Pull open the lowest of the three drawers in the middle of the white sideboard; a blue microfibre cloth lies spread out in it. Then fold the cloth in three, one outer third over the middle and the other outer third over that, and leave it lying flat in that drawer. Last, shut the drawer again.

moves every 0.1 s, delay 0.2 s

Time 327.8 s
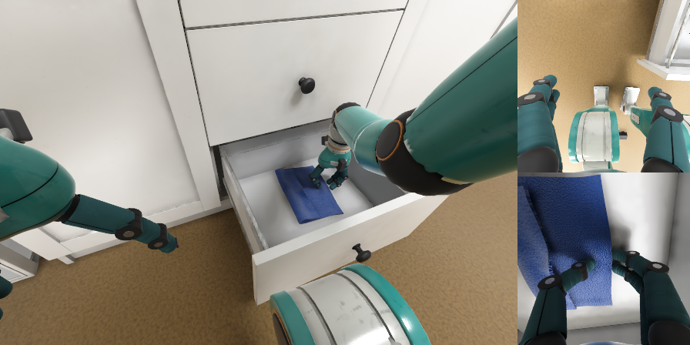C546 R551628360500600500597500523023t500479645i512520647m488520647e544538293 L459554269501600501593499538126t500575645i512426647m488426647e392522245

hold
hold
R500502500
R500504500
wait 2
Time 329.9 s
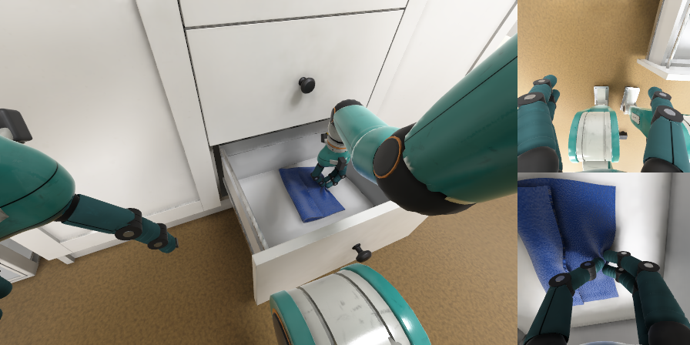C546 R550625359501600503597498523000t500492645i512508645m488505644e542539288 L459554269500600500593499538126t500575645i512426647m488426647e392522245

R478490493506500490500
R475496492505501489500
R473501492504502488500
R473505493503502488500
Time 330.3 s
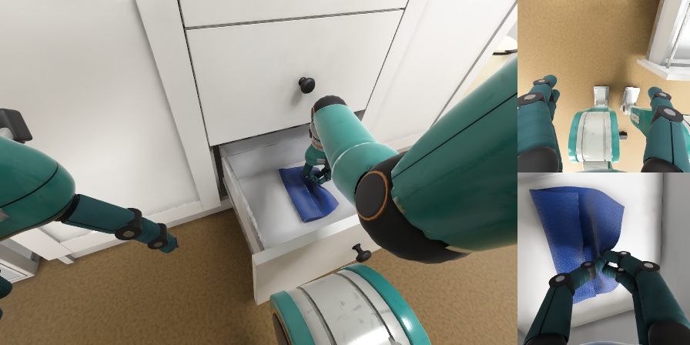C546 R542617356515598514596483522000t500492645i512508645m488505644e534540278 L459554269500600501593499538126t500575645i512426647m488426647e392522245

R477510494501501489500
R482512495498500491500
R488510497497500494500
R493506498498500497500
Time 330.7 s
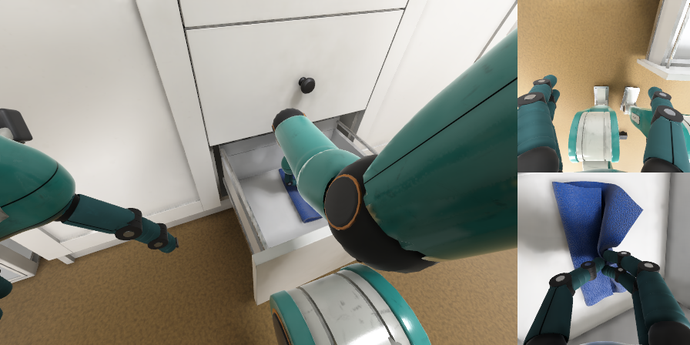C546 R531620353531594516592466520000t500493645i512508645m488504643e526538275 L459554269500600501593499538126t500575645i512426647m488426647e392522245

R497503499
hold
hold
hold
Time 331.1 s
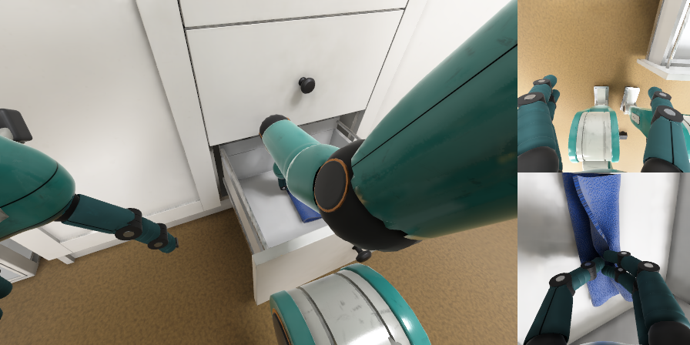C546 R529623353535593514590463521000t500493645i512508645m488503643e524537279 L459554269500600501593499538126t500575645i512426647m488426647e392522245

hold
hold
hold
hold
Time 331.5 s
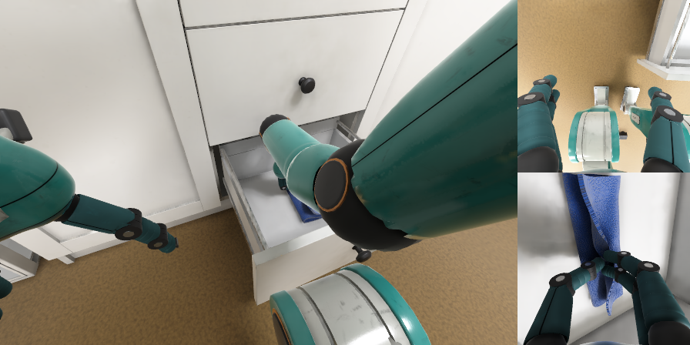C546 R529623353535593514591463521000t500493645i512508645m488503643e524537279 L459554269500600501593499538126t500575645i512426647m488426647e392522245

hold
hold
hold
Rt500496501i500504502m500508504
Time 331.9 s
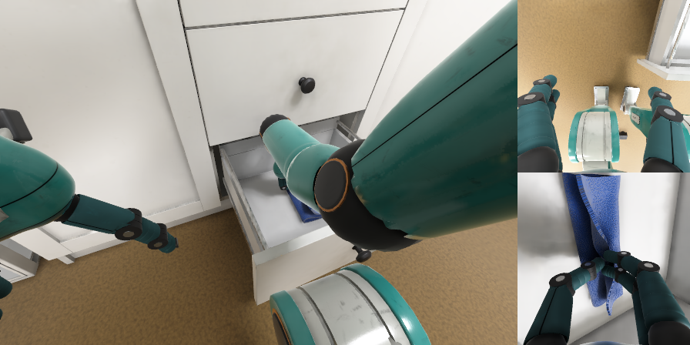C546 R529623353535593514591463521000t500493645i512508645m488503643e524537279 L459554269500600501593499538126t500575645i512426647m488426647e392522245

Rt500486501i500512502m500515503
Rt500484501i500514502
Rt500491500i500508501m500508501
Rt500499500i500502500
R497500499i500499500
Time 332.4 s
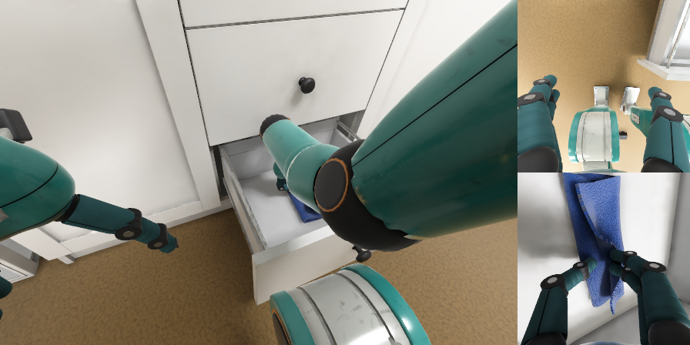C546 R529623353535593514591463521021t500480646i512519647m488516646e524537279 L459554269500600501593499538126t500575645i512426647m488426647e392522245

R493500498i500498500m500499500
R489499497t500505499i500495499m500496499
R487498496t500506498i500494498m500494498
R489496494500500503500t500499500i500501500m500501500
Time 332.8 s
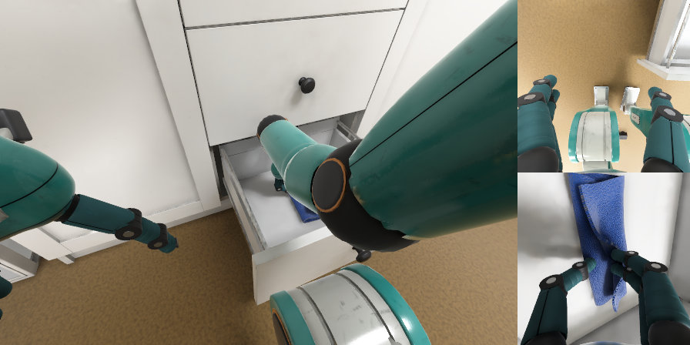C546 R527623352535593514591463521020t500481646i512518647m488517647e523537278 L459554269500600501593499538126t500575645i512426647m488426647e392522245

R494493493500500507500t500497501
R499491493501499510500m500504501
R501490494501499510500
R501492495500499508500
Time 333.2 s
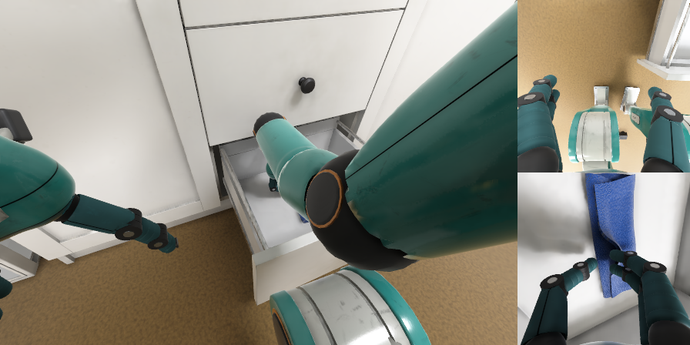C546 R523621350530594514592468521017t500482645i512517646m488516646e521537275 L459554269500600501593499538126t500575645i512426647m488426647e392522245

R501495497500500505500
R500498498
R500499499500500501500
hold
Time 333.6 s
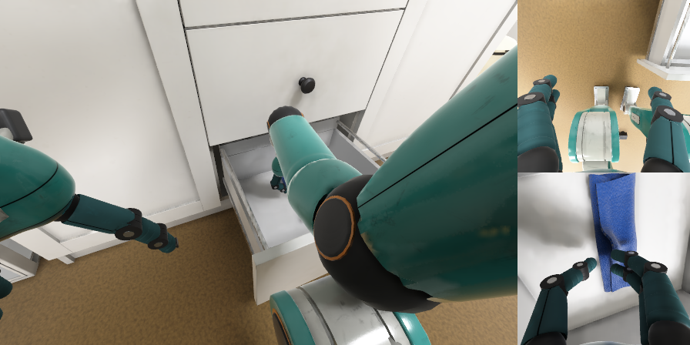C546 R523617348518597515595479521020t500481646i512518647m488517646e522538269 L459554269501600501593499538126t500575645i512426647m488426647e392522245

hold
hold
Re507503501
Re518506501
Re525507502
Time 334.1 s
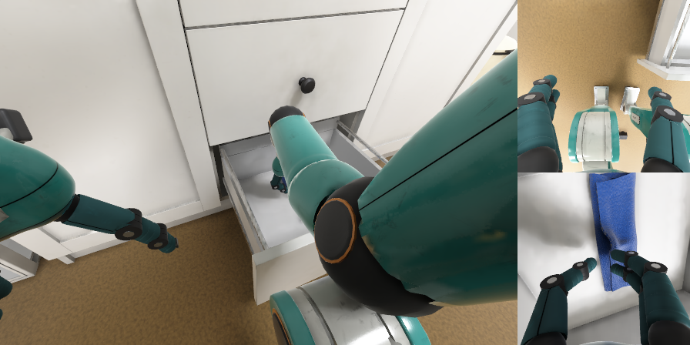C546 R523617347517597515596480521020t500481646i512518647m488517646e522538268 L459554269500600501593499538126t500575645i512426647m488426647e392522245

Re527507504
Re527506506
Re527505507
Re527504509
